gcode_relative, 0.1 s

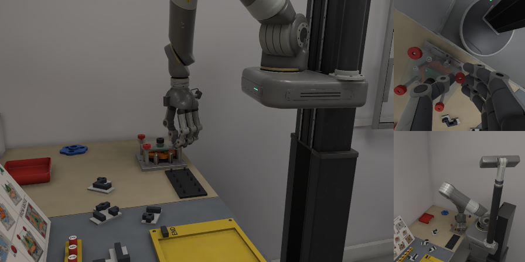R 355 -100 96, 0 0 -100, -59 80 0, 21, tips 0 -21 176, 30 17 178, 0 23 180, -30 17 178. Base. Camera 500 1081 467, -16 -95 -28, -99 16 2

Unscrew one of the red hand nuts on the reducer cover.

G91 G1 X0.9 Y0.3 Z0.3 A0.0 B0.0 C6.9 S6.6
M100 (thumb) 0.0 5.0 -1.8
M100 (index) 0.0 -1.8 -0.2
M100 (middle) 0.0 -2.5 -0.8
M100 (ring) 0.0 -1.8 -0.2
